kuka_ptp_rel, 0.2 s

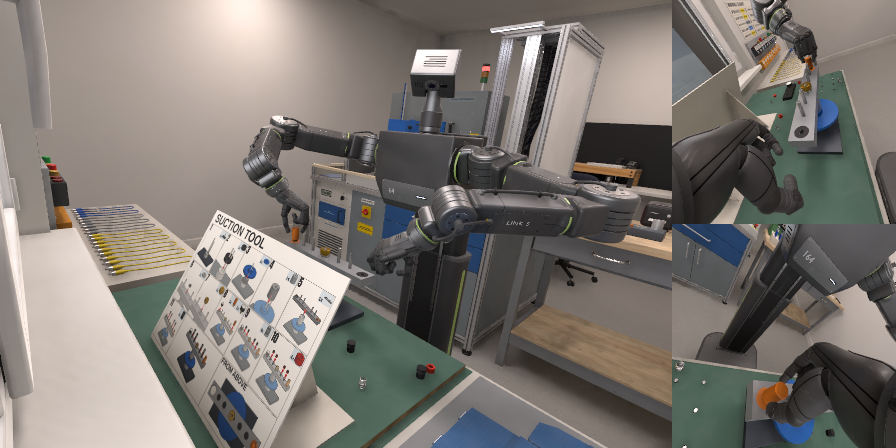R joints 101 37 -112 91 137 -81 -104, 442 -125 991, 0 0 -100, -84 54 0, 16, tips 12 20 105, 13 59 105, 6 37 62, -9 34 55, -18 33 50. L joints 67 71 -72 113 107 -57 -17, 440 211 982, -21 -15 -96, -57 82 0, 17, tips 14 -19 90, 14 -60 92, 5 -37 62, -8 -34 55, -18 -33 50. Torso joints 741. Base. Camera 992 625 1273, -66 -70 -27, -74 66 8

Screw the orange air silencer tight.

R: PTP_REL {A1 0.78, A2 -0.26, A3 -1.38, A4 -0.12, A5 0.80, A6 0.55, A7 -0.79}
R: GRIP(7.7)
R: SET_thumb({thumb_x 0.0, thumb_y 4.0, thumb_z 0.0})
R: SET_index({index_x -0.7, index_y -4.2, index_z 0.0})
L: PTP_REL {A1 -0.02, A2 -0.02, A3 -0.02, A4 0.05, A5 -0.08, A6 0.04, A7 0.06}
L: GRIP(17.3)
